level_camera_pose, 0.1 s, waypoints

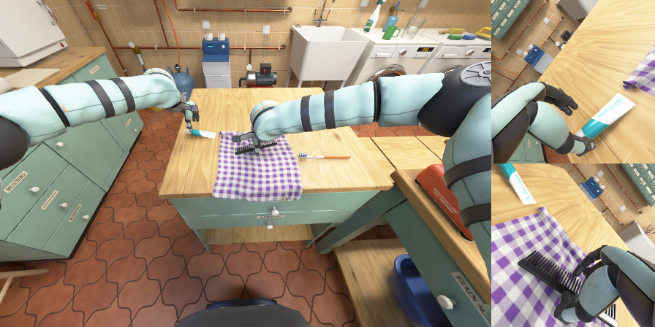R 38 401 415, 0 100 0, -6 0 100, 18, tips 14 18 91, 14 59 92, 5 38 53. L -186 369 500, 0 100 1, -10 1 -99, 47, tips 12 -9 104, 18 -69 105, 4 -69 106. Base. Head -3 34. Camera 1245, 1 76 64, 100 -1 0
R510600354500600500494500600018t500500500i500500500m500500500 L453592375500600501490501401047t500500500i500500500m500500500 B500500500 E500500

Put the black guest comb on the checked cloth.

R510601354500600500494500600003t500503499i500494498m500499501 L454592375500600502491502400047t500499500i500501500m500502500 B501500500 E500501
